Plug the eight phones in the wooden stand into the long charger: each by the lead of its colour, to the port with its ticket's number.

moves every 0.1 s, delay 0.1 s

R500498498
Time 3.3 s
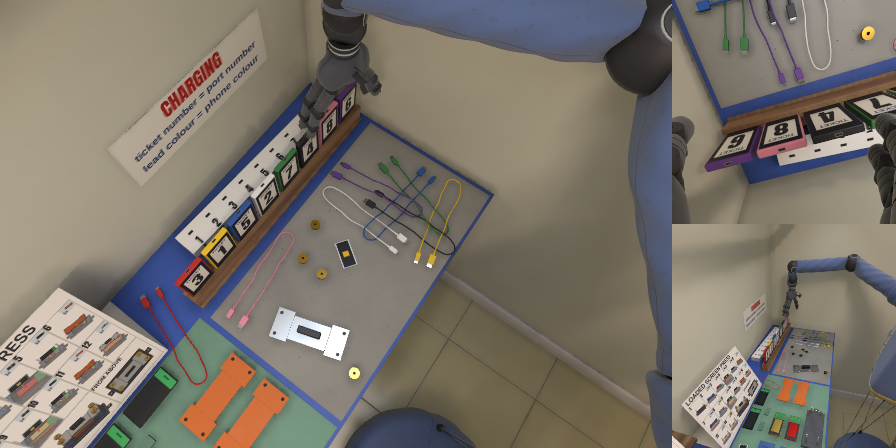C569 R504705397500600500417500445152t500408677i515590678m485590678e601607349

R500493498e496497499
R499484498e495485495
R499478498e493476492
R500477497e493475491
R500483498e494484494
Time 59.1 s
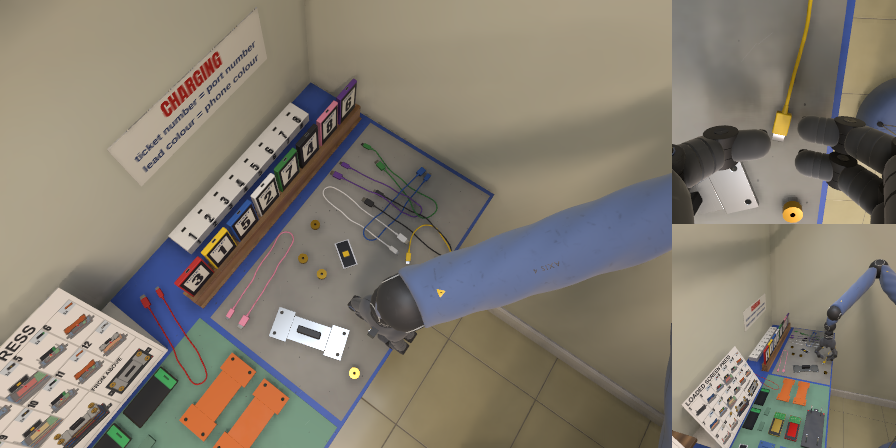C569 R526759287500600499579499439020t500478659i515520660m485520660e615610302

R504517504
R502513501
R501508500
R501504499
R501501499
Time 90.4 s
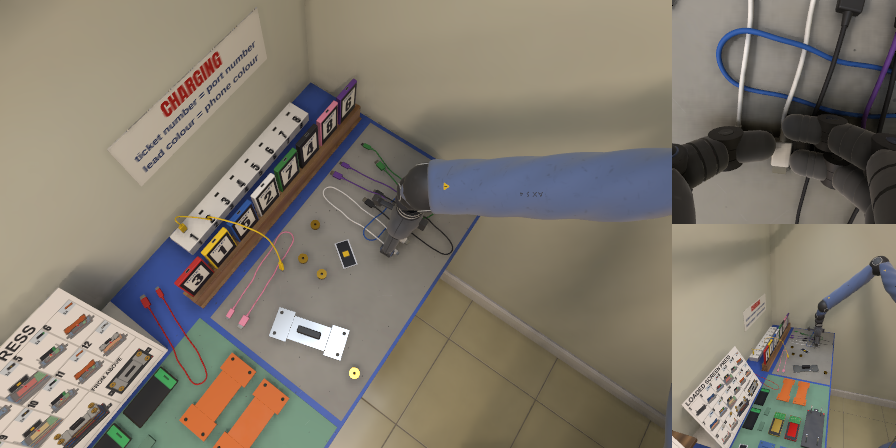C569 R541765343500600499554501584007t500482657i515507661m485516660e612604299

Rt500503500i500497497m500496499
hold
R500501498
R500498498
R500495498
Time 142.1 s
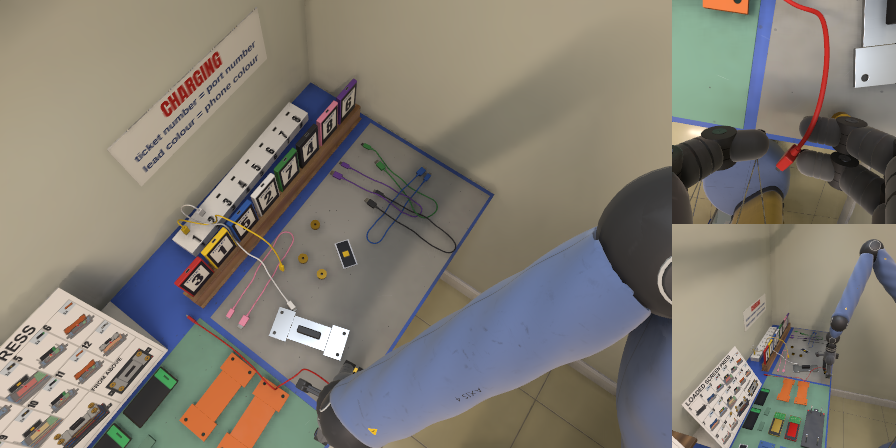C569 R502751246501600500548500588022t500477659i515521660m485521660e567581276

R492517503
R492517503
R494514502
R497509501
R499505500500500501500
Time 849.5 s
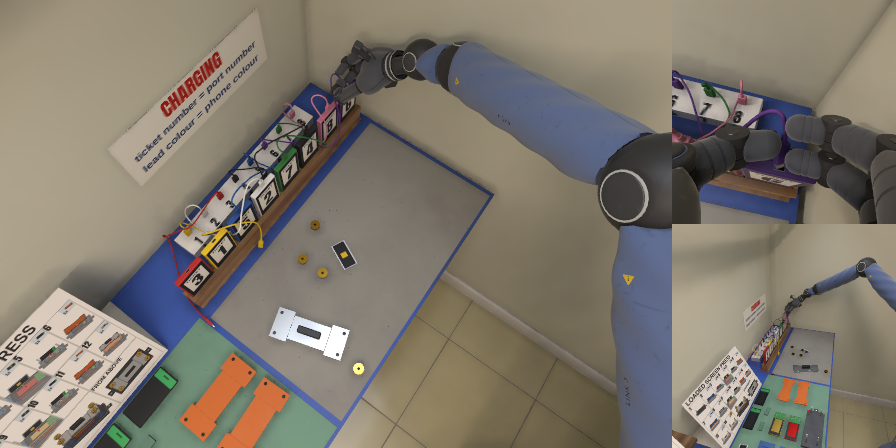C569 R504719428441571540545488588003t500485659i515509660m485512661e587605298

Rt500505497i500498498m500494497
hold
hold
Ri500498499
hold
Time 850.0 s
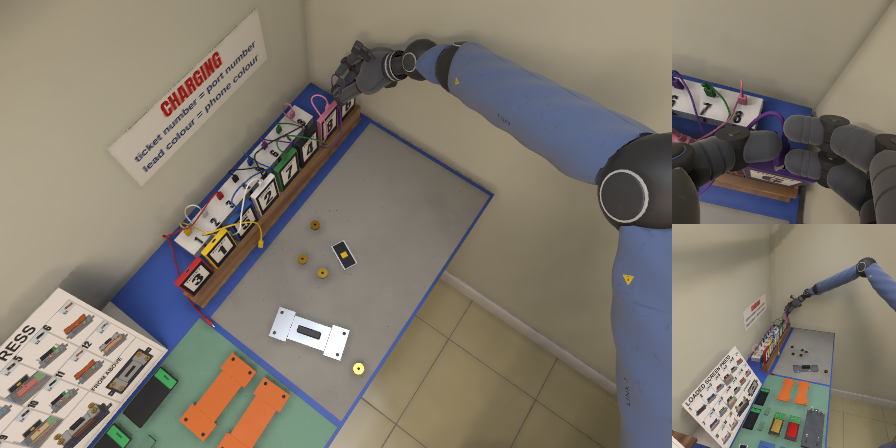C569 R504719428441571540546488588001t500487658i515509659m485512661e587605298

hold
hold
hold
hold
hold
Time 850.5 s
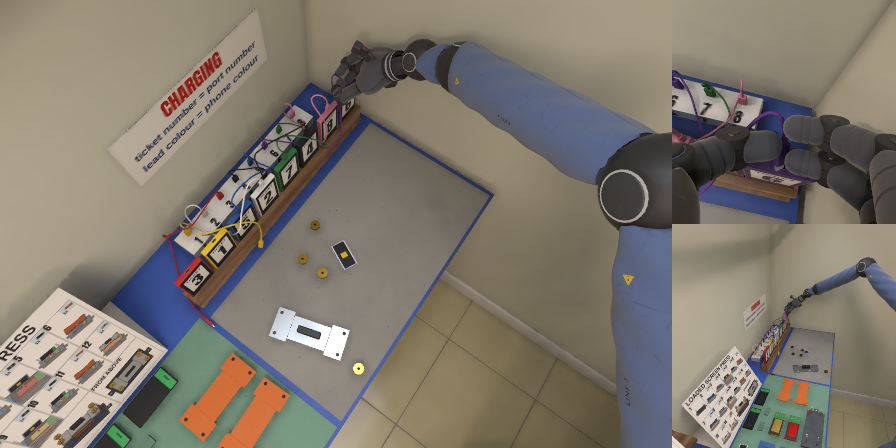C569 R504719428441571540546488588001t500487658i515509659m485512661e587605298

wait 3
R502496499
R502495499501501500500
R502494499502505501500
R502493498503510503500
R503493498505515506500e502494497
R504494498507520508500e503494497
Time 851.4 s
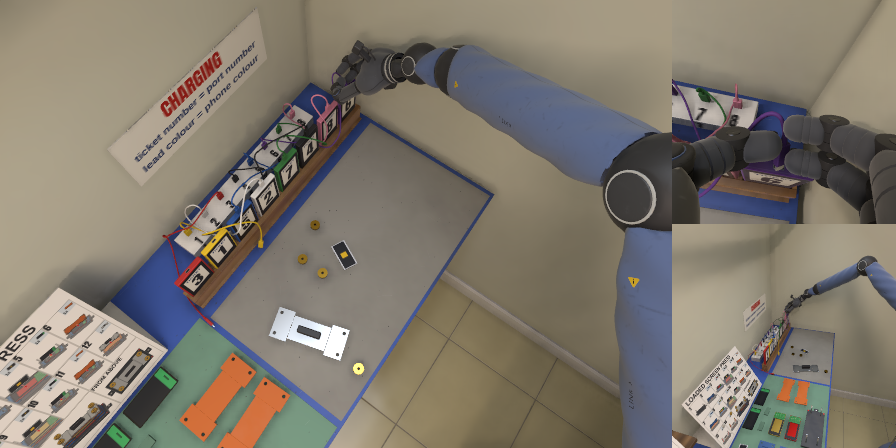C569 R504717428444567548555487583001t500487658i515509659m485512661e588600295

R504496498509522510500
R504496499510522512500
R505498498510520514500
R505500497511519516500
R505500497512517517500
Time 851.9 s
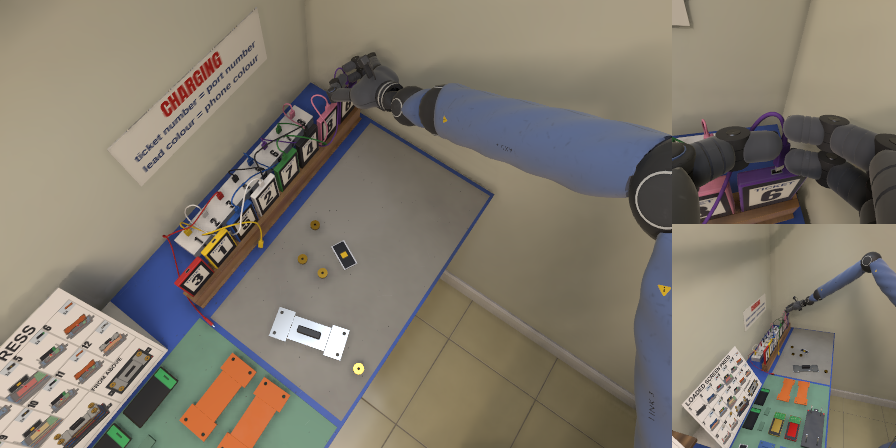C569 R507716428455546576583492554001t500487658i515509659m485512661e591598295

R504500497511515516500
R503500498509511512500
R502500498507507509500
hold
hold
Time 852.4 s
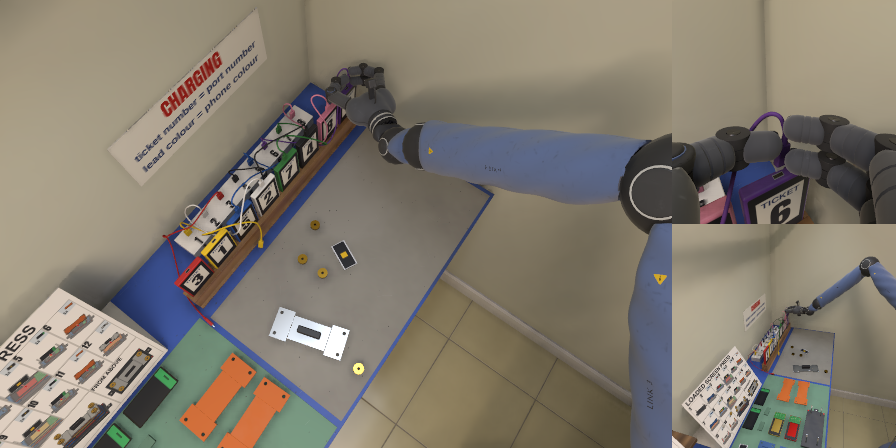C569 R508716428464524590593505536001t500487658i515509659m485512661e593605299

hold
hold
R501500498500501499500t500504499i500497499
R501502496499502499500t500507497i500495498m500491496
R501503497499502499500i500495497m500491495
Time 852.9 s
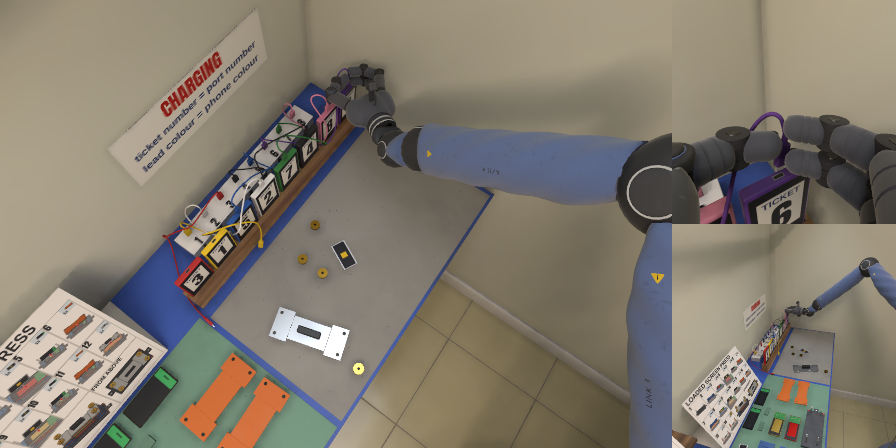C569 R508716427465524591594504535001t500487658i515508659m485512661e593605299

R500502500499502499500t500508496i500495497m500490495
R500501501
R500500500500501500500
hold
hold
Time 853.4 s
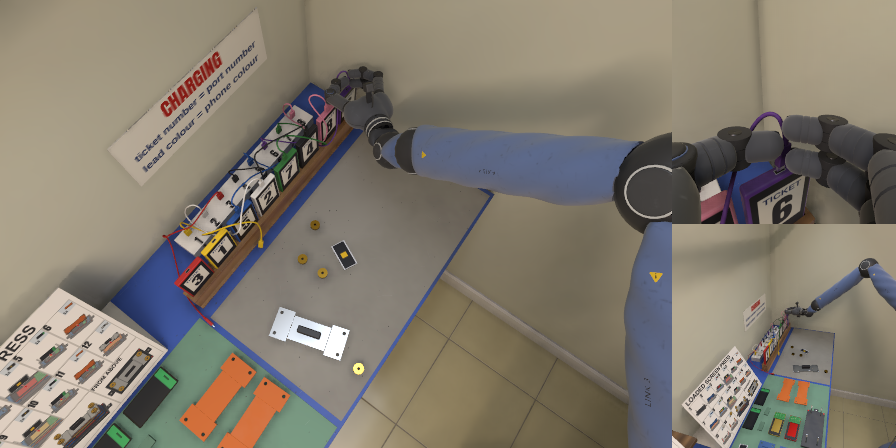C569 R508718428467526591594504533000t500488658i515508659m485512662e593607300

hold
R501499500499503501500
R501499500497505502500
R501499499497505501500
R500499499
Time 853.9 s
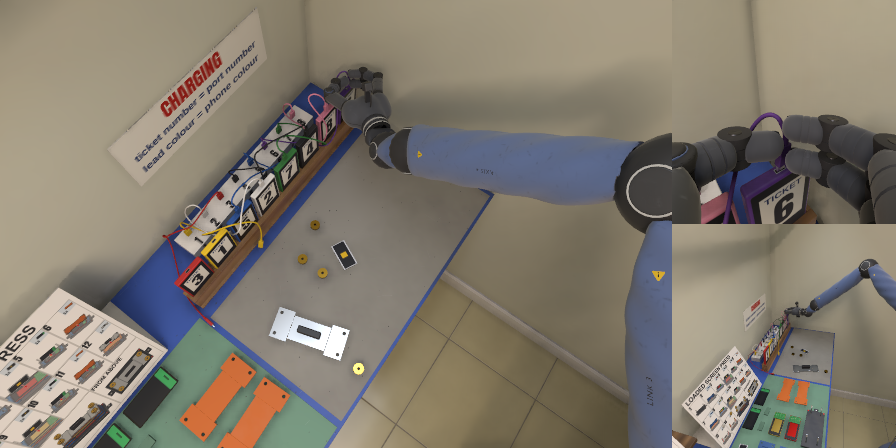C569 R508718428472528592596506528000t500488658i515508660m485512662e594608301

R500500499500502501500
R501501499501501502500
R501502499
R501502499500499501500
hold
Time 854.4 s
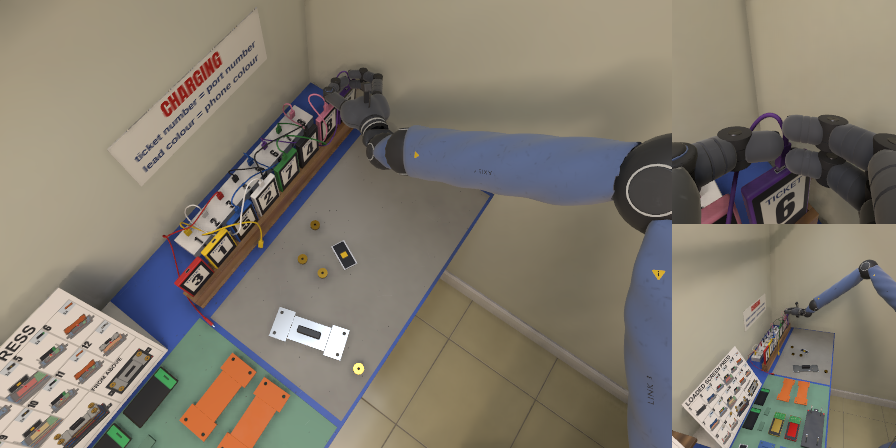C569 R508719428472527592596508527000t500488658i515508660m485512662e594609301

R501502499500499500500
hold
hold
R500502498
hold
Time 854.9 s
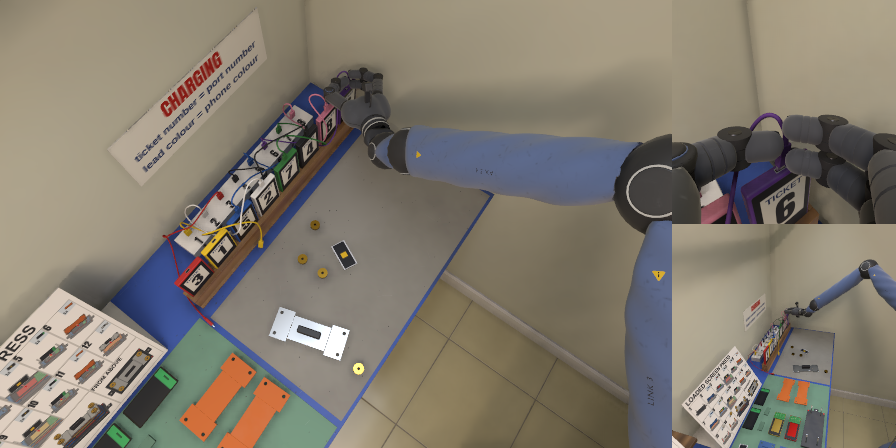C569 R508719428471527592596508527000t500488658i515508660m485512662e594609301

R500502497500501500500
R500503497500502500500
R500503498500499500500
R501504498500496500500
R501504498
